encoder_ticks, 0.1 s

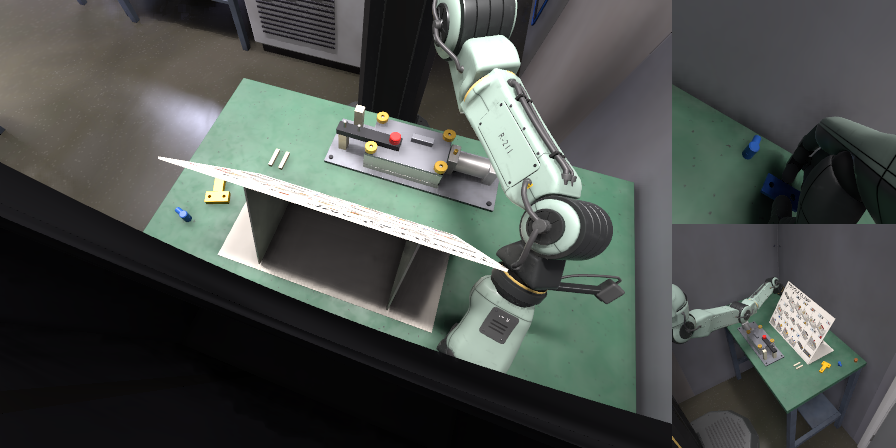R joints -28 56 38 -27 -65 44, 828 321 840, 3 -3 -100, 98 -19 4, 8, tips 22 36 129, 24 73 131, 8 53 80, -14 49 71. Torso joints 564. Base. Camera 914 135 1405, -37 -14 -92, -33 94 -1
1726,2681,2481,1739,1311,2552,8,22,36,129,24,73,131,8,53,80,-14,49,71,564,0,0,2048

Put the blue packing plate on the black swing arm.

1726,2681,2491,1742,1301,2547,0,22,39,127,24,70,129,8,53,79,-14,50,69,564,0,0,2048
